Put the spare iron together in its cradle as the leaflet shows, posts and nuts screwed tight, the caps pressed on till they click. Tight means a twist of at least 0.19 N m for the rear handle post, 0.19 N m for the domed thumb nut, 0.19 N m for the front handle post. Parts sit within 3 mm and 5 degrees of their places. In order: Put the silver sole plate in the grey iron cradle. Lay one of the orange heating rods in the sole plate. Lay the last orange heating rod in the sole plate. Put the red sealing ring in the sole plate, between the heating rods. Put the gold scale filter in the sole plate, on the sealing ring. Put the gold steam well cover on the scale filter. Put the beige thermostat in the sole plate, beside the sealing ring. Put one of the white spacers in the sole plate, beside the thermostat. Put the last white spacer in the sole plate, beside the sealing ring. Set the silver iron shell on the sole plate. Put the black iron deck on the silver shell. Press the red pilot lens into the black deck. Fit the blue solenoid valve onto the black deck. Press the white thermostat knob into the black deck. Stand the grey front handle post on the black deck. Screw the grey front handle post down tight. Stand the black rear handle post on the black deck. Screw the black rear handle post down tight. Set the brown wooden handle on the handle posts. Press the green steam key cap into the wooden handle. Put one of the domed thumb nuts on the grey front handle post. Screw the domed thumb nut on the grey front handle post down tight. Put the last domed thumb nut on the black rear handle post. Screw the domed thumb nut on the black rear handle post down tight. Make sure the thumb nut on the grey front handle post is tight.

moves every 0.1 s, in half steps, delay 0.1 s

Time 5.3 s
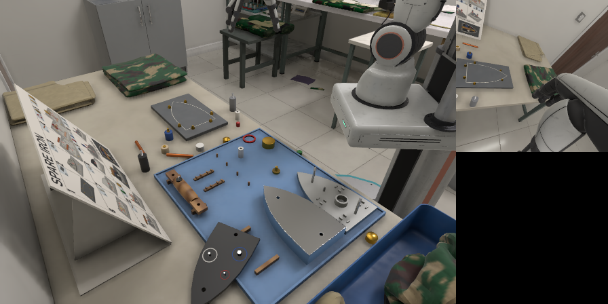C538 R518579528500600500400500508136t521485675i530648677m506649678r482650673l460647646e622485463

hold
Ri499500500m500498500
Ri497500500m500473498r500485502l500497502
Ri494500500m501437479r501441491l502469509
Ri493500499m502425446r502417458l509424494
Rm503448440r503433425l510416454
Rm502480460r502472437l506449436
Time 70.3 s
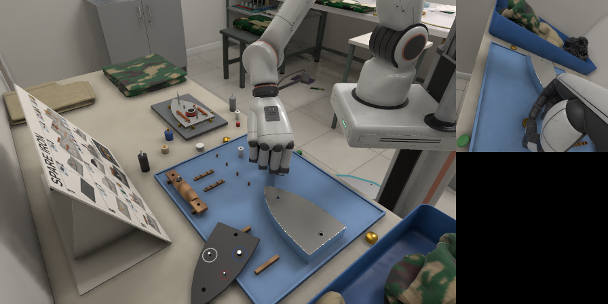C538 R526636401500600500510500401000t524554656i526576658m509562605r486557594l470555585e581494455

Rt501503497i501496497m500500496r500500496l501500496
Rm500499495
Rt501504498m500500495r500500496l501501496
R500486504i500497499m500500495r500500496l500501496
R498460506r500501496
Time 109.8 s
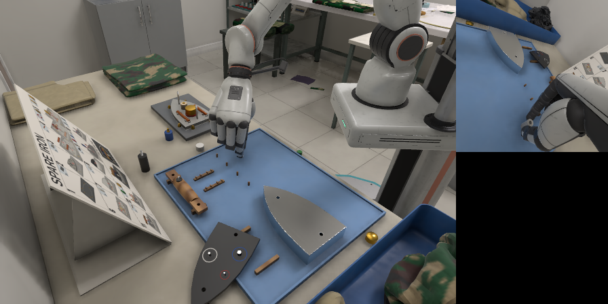C538 R504632418501600500475501403001t521549676i523582678m509562604r486557592l470556584e578494462

Rt501509498i502492498m500500495r500500496l501501496
Rm500500495r500500496l501501496
Ri501492497r500500496
Rm500500496r500501496l500501497
R500482502m500500496r499501496l500501497
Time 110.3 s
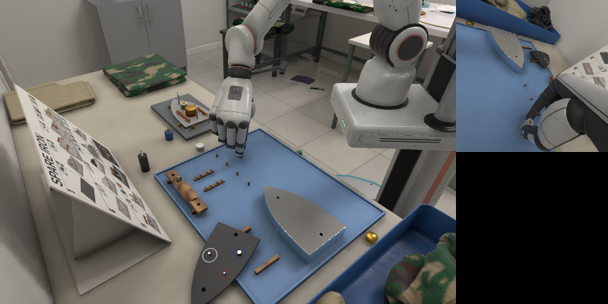C538 R504632418501600500475501403000t521550677i523581678m509562596r486557586l470557577e578494462

R498454506500502500500
R485436523m500500496r499501497l500501497
R468434547498504500500
R453444566498506500500m500501497r500502498l500501498
R445452578500506498500
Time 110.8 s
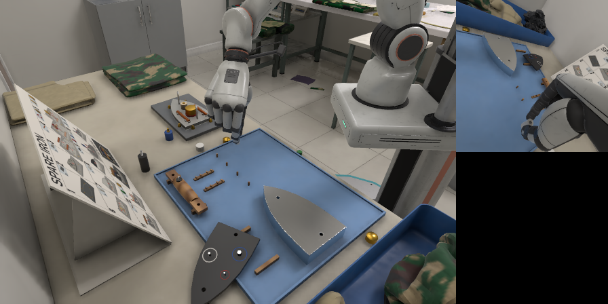C538 R498619425500600499473499404001t521550677i523581678m510562591r486559581l469559573e584492466

R440464584502504498500
R438474585502504498500m500501499r500502499
R440480586502506498500
R438480585502506500500
R438480585500506500500
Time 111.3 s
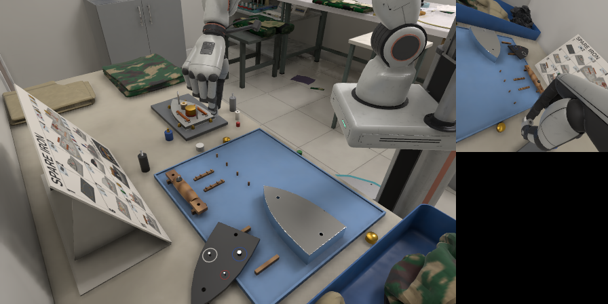C538 R482610448501600500468500405001t521550677i523581678m510564589r486561580l469559572e575496473

R438482585500506500500
R438482585502506502500
R440480586502506502500
R442484584502506500500
R440490586502506500500
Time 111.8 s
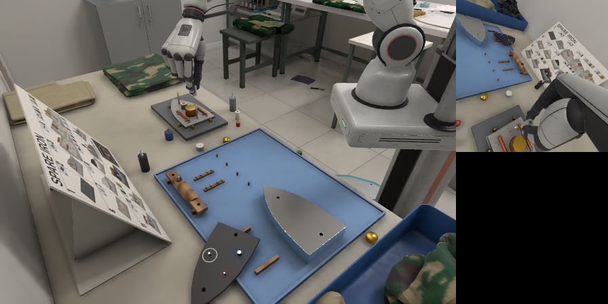C538 R464605471501600499463500407001t521550677i523581678m510564589r486561580l469559572e563505482

R440504582
R445518576502504502500
R460534552502504502500
R481540527502504502500
R494532508
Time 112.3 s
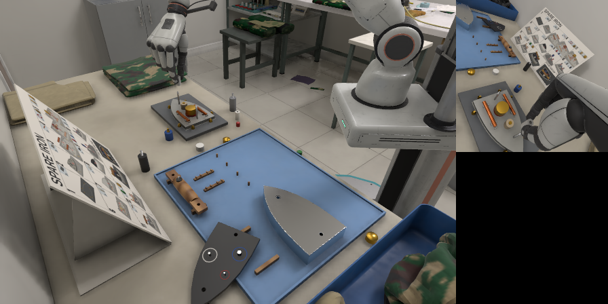C538 R450610490502600499460500409001t521550677i523581678m510564589r486561580l469559572e552519491

R500512500
hold
R502498498500500502500
hold
R502498500
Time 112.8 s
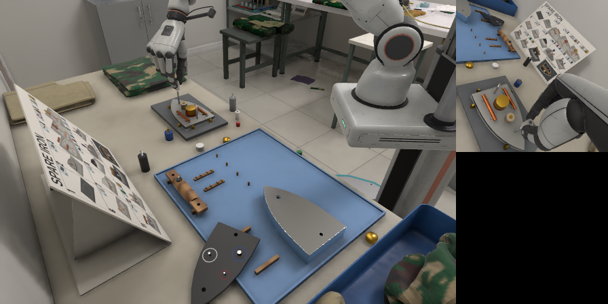C538 R450613490501600500459500409001t521550677i523581678m510564589r486561580l469559572e552519491

hold
hold
R500504500
R500508500
R500510500
R502510500
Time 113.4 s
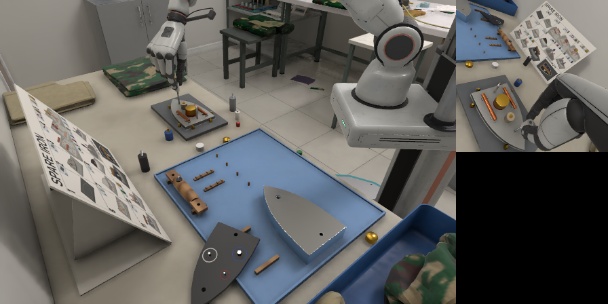C538 R449615490501600500459500409001t521550677i523581678m510564589r486561580l469559572e551519491

R502510500
R502508500
R502506500
hold
R502502500
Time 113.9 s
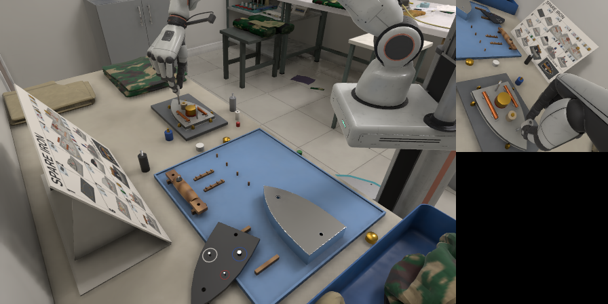C538 R449617490501600500459500409001t521550677i523581678m510564589r486561580l469559572e550520491

R502502500
R504506500
R502506500
R502508500
R502508500
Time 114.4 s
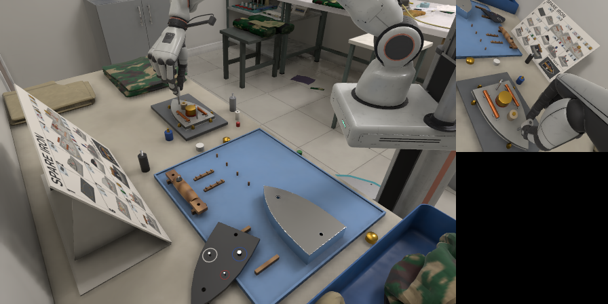C538 R450619490501600500459500409001t521550677i523581678m510564589r486561580l469559572e550521491

R502510500
R502510500
R502510500
R502510500
R502510500
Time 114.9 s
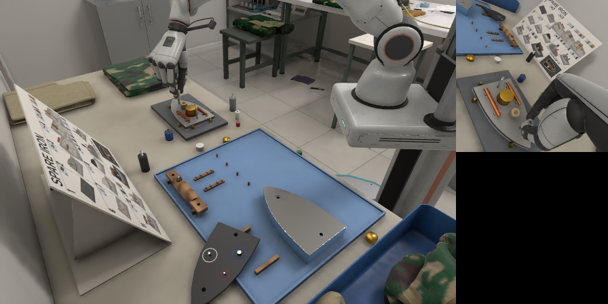C538 R450622490500600500459500409001t521550677i523581678m510564589r486561580l469559572e549522492

R502510500
R502508500
R502508500
R502510500
R502510500
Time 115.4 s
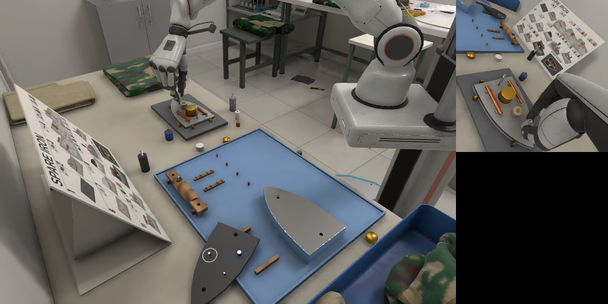C538 R450626490501600500459500409001t521550677i523581678m510564589r486561580l469559572e549523492

R502506500
R502502500
R502502500
R502502500
R502502500t502509497i501493498
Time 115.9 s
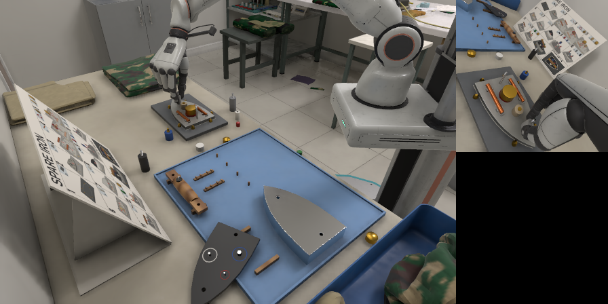C538 R450627491500600500459500409001t521550677i523581678m510564589r486561580l469559572e548524492

R502502500
hold
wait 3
R502500498
hold
R502498500
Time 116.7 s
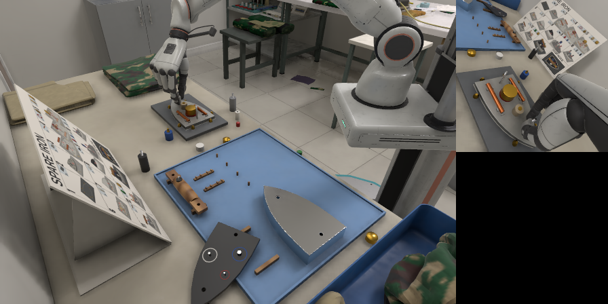C538 R450628490500600500459500409001t521550676i523582678m510564589r486561580l469559572e548524492

R502498500
hold
hold
hold
hold
Rt501508498
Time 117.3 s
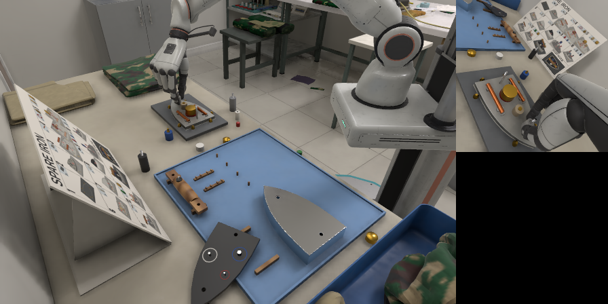C538 R450628490500600500459500409001t521550676i523582678m510564589r486561580l469559572e548524492

Rt501503499i501497499
Rt500499500i500501500
Rt500499500
Rt500499500i499502500
Rt500498500i499502500
Rt500497500i499504500
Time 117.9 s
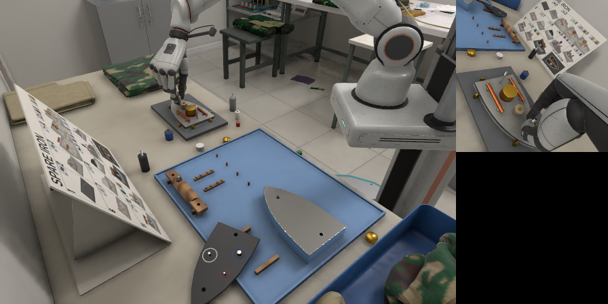C538 R450628490500600500459500409005t521548676i522584678m510564589r486561580l469559572e548524492

R502498498m500500501r500500501l500500501
Rm500500503r500500504l500499502
Ri500501500m499498510r500496508l501497507
Rt500499500i500501500m499499506r500498505l501498504
R504480500m499499509r500496506l501498507
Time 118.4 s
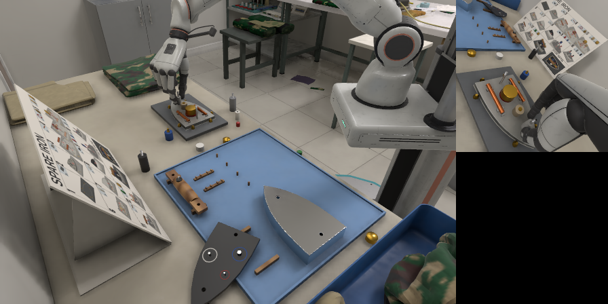C538 R450628490500600500459500409008t521546676i522588678m509562597r486558586l469557578e548524492

R510454498m500500508r500498505l501499506
R534444489m500500507
R565452479r500500503
R587468472r500501502l500500501
R597480470m500500501r500501502l500500501
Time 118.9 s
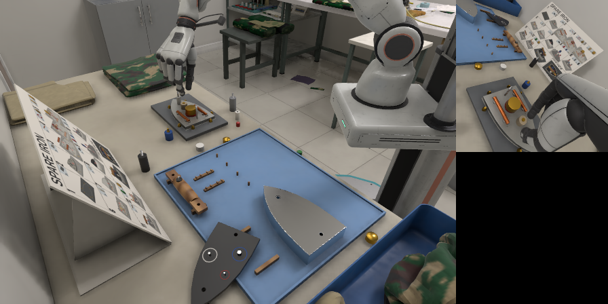C538 R462616486499600500459500409009t521545676i522589678m509562605r486556593l470556584e560509488

R599492468
R600500466
R600508466
R597512470
R591520472
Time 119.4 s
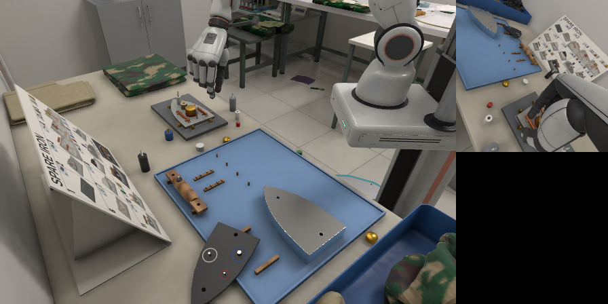C538 R489617477499600500459500409009t521545676i522589678m509562605r486557594l470556585e579495481

R583530474
R561538481
R532538491500500498500
R514528497
hold
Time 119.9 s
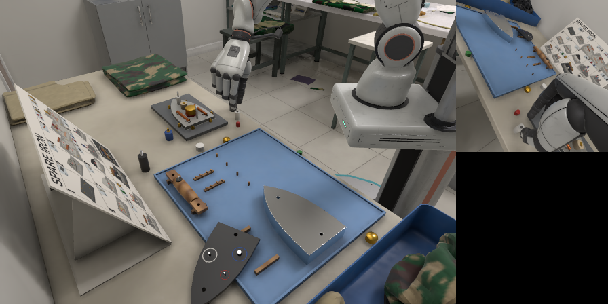C538 R503626473500600500459500409009t521545676i522589678m509562605r486557594l470556585e583493480

hold
hold
hold
R500500502t500498501i499502500
R500506502
R500510502i500501500
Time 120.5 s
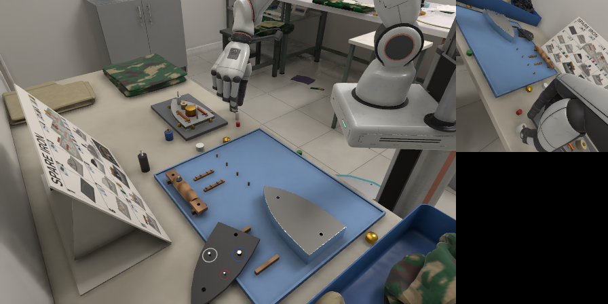C538 R502627473500600500459500409011t521543677i521590678m509562605r486557594l470556585e583493480

R500510500
R500508500
R502508500
R502510500
R502510500
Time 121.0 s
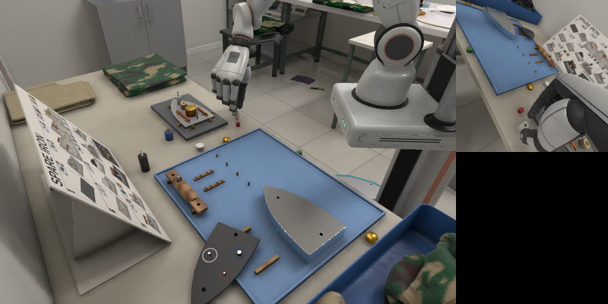C538 R502630473500600500459500409012t521543677i522590678m509562606r486557594l470556585e580494481

R502510500
R502510500
R502510500
R502510500
R502510502
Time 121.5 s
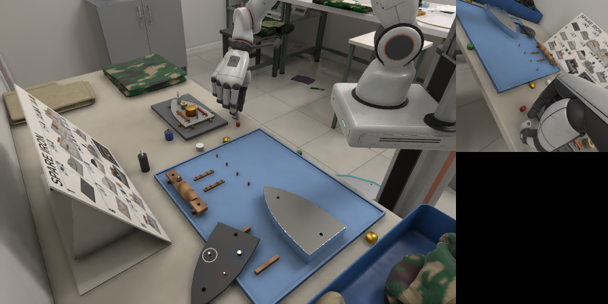C538 R502633473500600500459500409012t521543677i522590678m509562606r486557594l470556585e579495482

hold
R500500500
hold
hold
Rt501503500i500499500
Rt500507500i500494500
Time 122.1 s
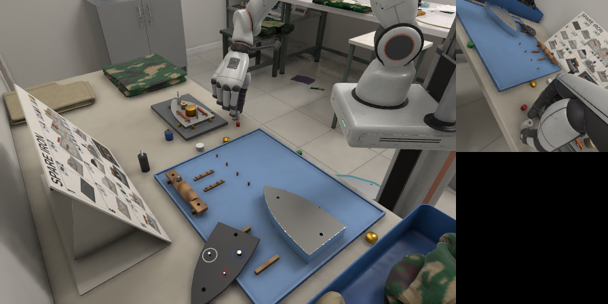C538 R502634473500600500459500409011t521544677i522589678m509562606r486557594l470556585e578496482

Rt500507500
Rt500507500i500494500
Rt500506500i501494500
Rt500503499i500497499
Rt501506498i501494498m500500498r500500498l500500499
